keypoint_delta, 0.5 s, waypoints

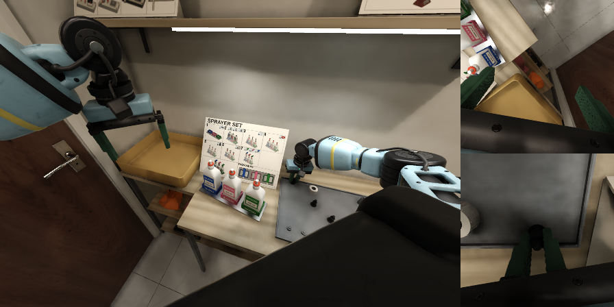R 324 611 513, 0 100 0, -100 0 10, 17. L -219 234 297, 0 100 0, -93 0 -37, 110. Base. Camera 639, 0 65 76, 100 0 0

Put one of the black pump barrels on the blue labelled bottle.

R492444473483500501517500497 L500500500 B500500500
